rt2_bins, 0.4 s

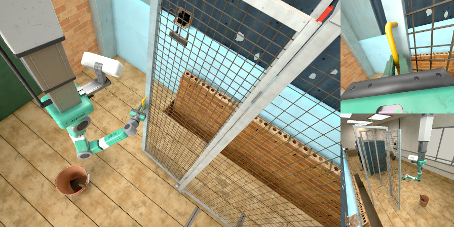R 452 -41 1065, 89 45 3, 45 -89 0, 12. Base. Camera -94 -662 2349, 43 29 -85, 73 -67 14

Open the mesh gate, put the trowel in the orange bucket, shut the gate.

0 205 132 128 129 126 99 252 128 128 128
